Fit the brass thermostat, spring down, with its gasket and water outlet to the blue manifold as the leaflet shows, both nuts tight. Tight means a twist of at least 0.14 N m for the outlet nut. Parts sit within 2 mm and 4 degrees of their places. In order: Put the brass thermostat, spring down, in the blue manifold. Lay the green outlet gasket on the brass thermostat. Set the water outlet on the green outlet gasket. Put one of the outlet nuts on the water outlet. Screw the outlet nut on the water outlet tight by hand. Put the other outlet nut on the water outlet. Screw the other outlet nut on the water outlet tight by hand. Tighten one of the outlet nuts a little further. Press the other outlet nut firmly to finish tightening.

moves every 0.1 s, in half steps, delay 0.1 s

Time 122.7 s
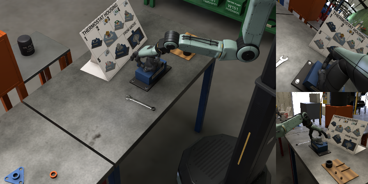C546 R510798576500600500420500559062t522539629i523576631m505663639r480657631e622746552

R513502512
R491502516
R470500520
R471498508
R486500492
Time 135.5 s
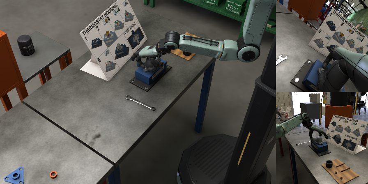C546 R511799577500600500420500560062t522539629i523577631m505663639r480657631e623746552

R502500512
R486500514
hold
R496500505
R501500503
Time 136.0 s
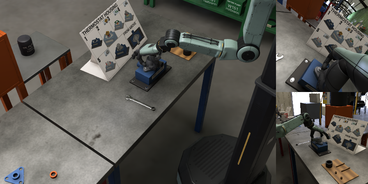C546 R511799580500600500420500560061t522539629i524574630m505663639r480657631e622746552

hold
R500500500
hold
hold
hold
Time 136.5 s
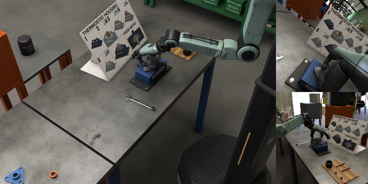C546 R511799580500600500420500560061t522539629i524574630m505663639r480657631e622746552

hold
hold
hold
hold
hold
hold
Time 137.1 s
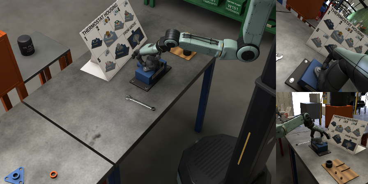C546 R511799580500600500420500560061t522539629i524574630m505663639r480657631e622746552

hold
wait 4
R490500504
R479500509
R482500501
R489500491
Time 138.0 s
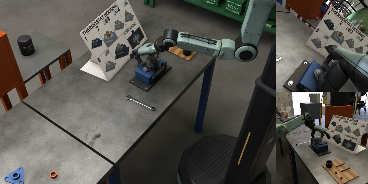C546 R508799581501600500420500560061t521538629i524574630m505663639r480657631e619746552

R490502483
R485502479
R478502480
R477502482
R500506478
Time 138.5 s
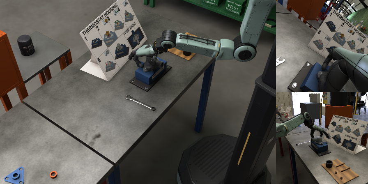C546 R506798576500600500420500560063t520537630i524574630m505663639r480657631e617746553

R527504476
R529500492
R517496511
R513500521
R518502525
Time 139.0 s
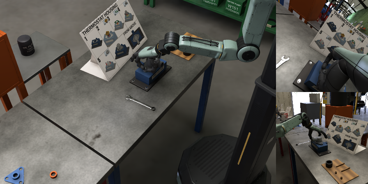C546 R510799575500600500420500560062t522539629i524577632m505663639r480657631e622746552

R520502519
R514500512
R491500516
R468500519
R470502509
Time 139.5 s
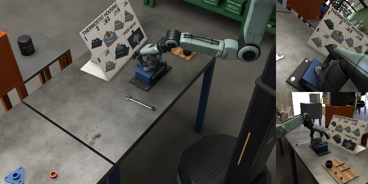C546 R509799580500600500420500560061t522539629i524574630m505663639r480657631e620746552

R487502495
R491498485
R486498481
R477498482
R476500484
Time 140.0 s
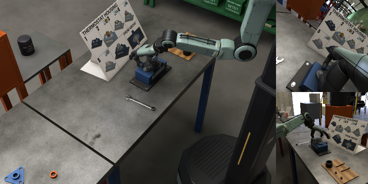C546 R507799578500600500420501560062t519537630i524574630m505663639r480657631e619746552

R499502480
R527502476
R532502491
R517500511
R513500521
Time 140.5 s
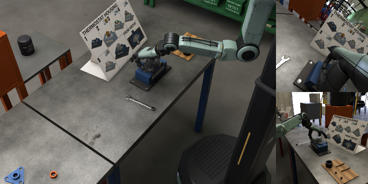C546 R509799575499600500420500560062t522539629i524576631m505663639r480657631e622746552

R517502522
R519502517
R514502512
R491502516
R470500520
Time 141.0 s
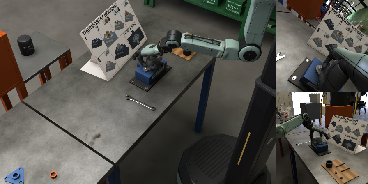C546 R512799580500600500420500560061t522539629i524574631m505663639r480657631e623746552

R472500510
R487502495
R489500485
R487500479
R478500480
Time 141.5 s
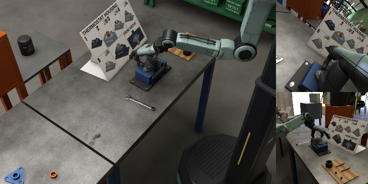C546 R508799579501600500420500560061t518538629i524574630m505663639r480657631e619746552

R476500486
R499502482
R527500476
R532500491
R519498512
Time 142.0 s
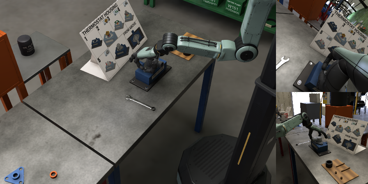C546 R509799574500600500420500560061t522539629i524574630m505663639r480657631e621746552

R515498521
R519500527
R524502527
R518500518
R493500517
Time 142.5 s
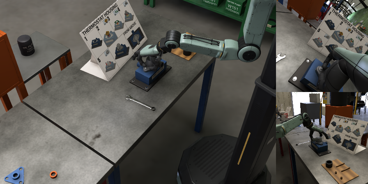C546 R513799579500600500420500560061t522539629i524575631m505663639r480657631e624746552

R466500519
R468500509
R485502494
R491500485
R487500479
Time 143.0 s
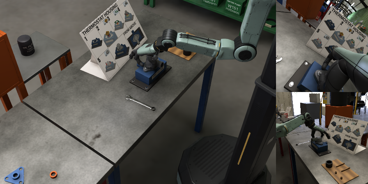C546 R508799580501600500420501560061t519539629i524574630m505663639r480657631e619746552

R478500480
R478500480
R501500470
R523502464
R525502482
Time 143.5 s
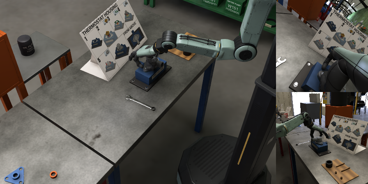C546 R508799575500600500420500560061t519539629i524574630m505663639r480657631e619746552

R515500511
R514500523
R519502527
R525504523
R528504522
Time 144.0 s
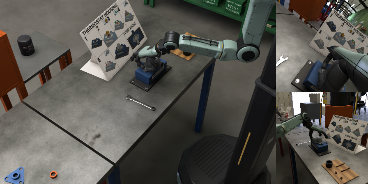C546 R509799576500600500419500559062t522539629i525576631m505663639r480657631e623746552

R521504528
R508504529
R494500515
R492500503
R498502499
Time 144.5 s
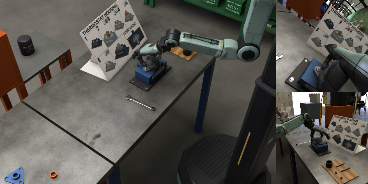C546 R511799580501600500420501560061t523539629i524574630m505663639r480657631e622746552

hold
R504498502
hold
hold
hold
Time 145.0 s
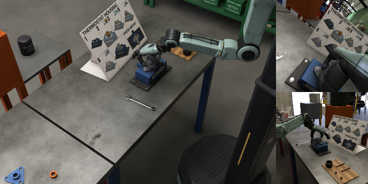C546 R511799580500600500420500560060t523539629i524574630m505663639r480657631e622746552

hold
R500492500
R497484501
R496478500
R494476498
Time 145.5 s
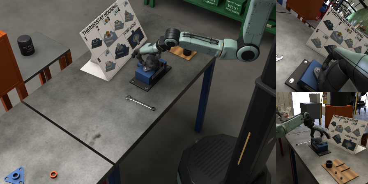C546 R511797580500600500420500560061t522539629i524574630m505663639r480657631e622746552

R494472493
R493470491
R491470490
R491474490
R493476491
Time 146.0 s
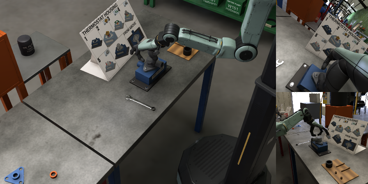C546 R509789578500600500420500560061t522539629i524574630m505663639r480657631e620746552

R494478493
R497488497
R499496497
hold
hold
R500498500508490501500t499500500m499468511r501470512
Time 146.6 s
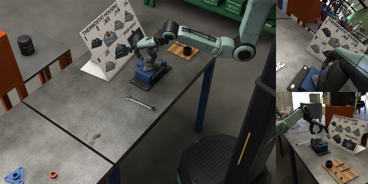C546 R508785577500600500420500560061t522539629i524574630m505663639r480657631e618746553

R501496498519482501500m500411496r503414500
R502498496523480501500m503396452r506397457
R502498496523478501500r506429441
R502498496522478500500
R501500498521478502500r501497485
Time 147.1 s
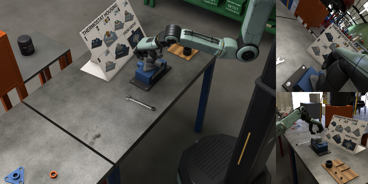C546 R508785577498599516412491546006t521539629i524574630m507555604r486550600e622746552

R501500498523478503500m500499497r500499493
R502500496523478501500m500499497r500500494
R502500496522478500500t501500500
R502500496521478502500m500500498
R503500499521480502500m500500498
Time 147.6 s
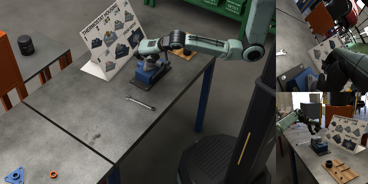C546 R508784577491592538404482521005t522539629i524574630m508551592r487548580e629746552

R503500499519482501500m500501498
R501498498513490501500
hold
hold
hold
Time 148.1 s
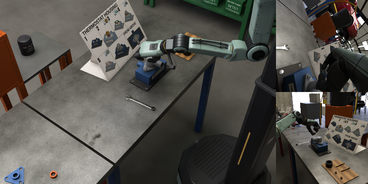C546 R508783577486587547403479509006t522538629i524574630m508552590r487548580e632745552

R501514503
R503530503
R503542503
R503546503
R501538503
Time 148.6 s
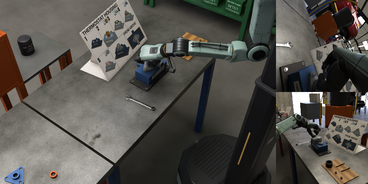C546 R508791578486587547403480509006t522538629i524574630m508552590r487548580e632745552

R499526502
R501520503
R501512503499498502500
hold
hold
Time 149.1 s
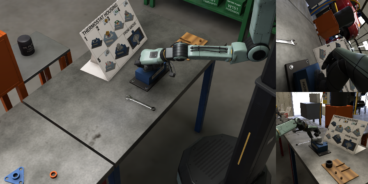C546 R508797578486587547403479509005t522539629i524574631m508552590r487548580e632745552

R500500500
hold
R500500500
hold
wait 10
R496500500
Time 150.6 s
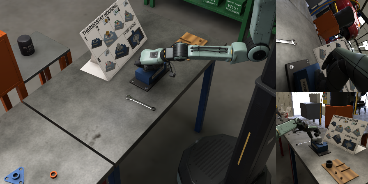C546 R508797578485587547403479508005t522539629i524574630m508552590r487548580e633745552

R489500500
R487500499
R489500500
R489500500
R488502502t501504499
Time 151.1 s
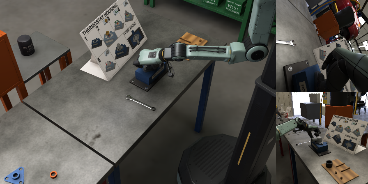C546 R506797578485587547403479508009t522535630i524574630m508552590r487548580e631745552

R488502502
Rt501506498
Rt501507497
Rt501508497
R490502503500502500500t502509496
R488502504500508500500t502510496
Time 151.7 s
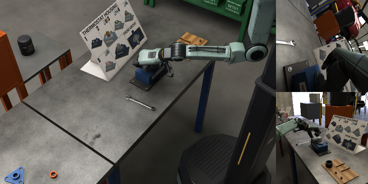C546 R506797578486587547402480509010t521534630i524574630m508552590r487548580e630745552

R484500502500512500500
R481500503499516502500t502511496
R479500504499518502500t503512496
R479500504499516502500t503513495
R481500505501516503500t503514494
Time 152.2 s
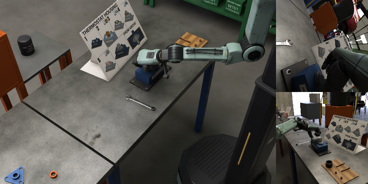C546 R506797579493588548404480521011t521533630i524574630m508552590r487548580e626746552

Rt504516493
Rt504517493
Rt504518492
hold
R479500504499502502500t505518493
R477500503499506502500
R474502505501508503500t505519493
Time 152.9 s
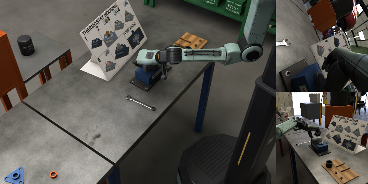C546 R506797579496587548406480527011t521533630i524574630m508552590r487548580e623746552

R472502504501510503500
R472502504501510503500t506520493
R472502504
hold
Rt508522492
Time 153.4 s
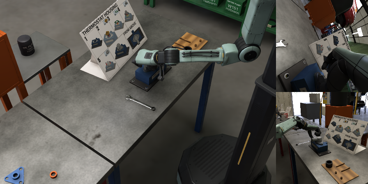C546 R506797579499587549408480533012t519532632i524574630m508552590r487548580e620746552

hold
Rt509522492
R475504503499492502500t509523492
R475504498499482502500
R476504496500478504500t510524491
R476504495500478504500
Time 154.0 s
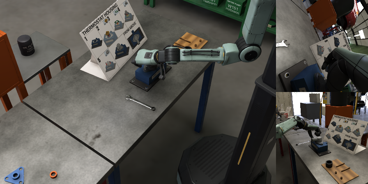C546 R505796578496587549405481526013t519531632i524574630m508552590r487548580e622746552

R476506495498482504500t511525491
R476506495498486504500
R476504496
Rt512525491
hold
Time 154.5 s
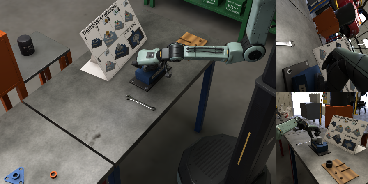C546 R505797578489587547403481512013t520531632i524574630m508552590r487548580e627746552

hold
R474504496500504504500t512525491
R473504498500508504500
R473504498499508502500
R473504498499508502500t512526490
R473504498500506504500t513526490
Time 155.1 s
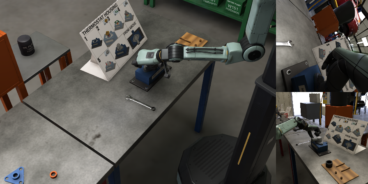C546 R505796578491587548403481517013t520531632i524574630m508552590r487548580e625746552

hold
hold
R471504497498506504500
R471504497498510504500
R470504499500510504500
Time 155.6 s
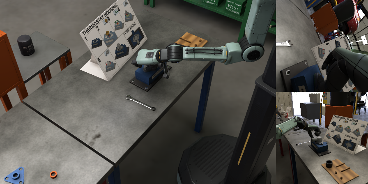C546 R505796578493587548404481520013t521531633i524574630m508552590r487548580e624746552

R470504499500510504500
R472504499t513527489
hold
hold
hold
R470504499
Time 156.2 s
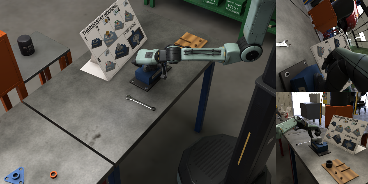C546 R505796578495587549405481525014t522531633i524574630m508552590r487548580e623746552

R468504498501504503500
R480508502t498504498
R497502501499504502500t491487505
R505496498t490484505
R503496497t493488503
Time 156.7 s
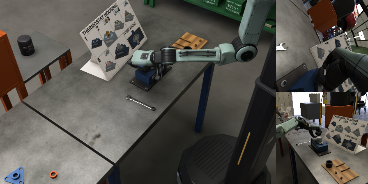C546 R500797578495587549406480527000t529550626i524574630m508552590r487548580e619746552

hold
hold
hold
hold
R504498500500502500500
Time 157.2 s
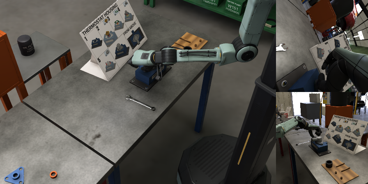C546 R500797578495587549406479527006t522539629i524574630m508552590r487548580e619746552

R503500499
R500498500
R503494499501500498500
R508488497
R514484497
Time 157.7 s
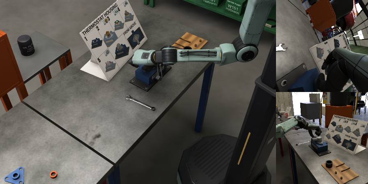C546 R501796578496587549406480528006t522539629i524574630m508552590r487548580e619746552

R520484499
R524488499
R523496501
R520502504
R516502504
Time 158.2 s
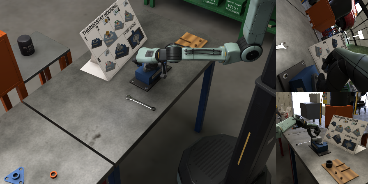C546 R507793577496587549406480528006t522539629i524574630m508552590r487548580e625746552

hold
hold
hold
R497508501500498500500
R499514502500494500500
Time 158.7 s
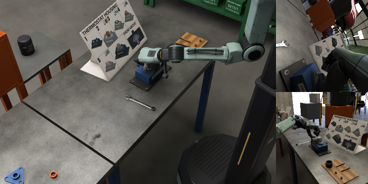C546 R508793578496587549406480528006t522539629i524574630m508552590r487548580e626746553

R501516503500492500500
R501514503500492500500
R499510502500494500500
R495506502500496500500
R490504503
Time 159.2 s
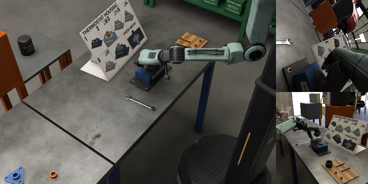C546 R508797578493587549405480522006t522539629i524574630m508552590r487548580e628746552

R488502502500498500500
R487500501
R484500502t500502499
R482500501499502502500
R478500502t501504498
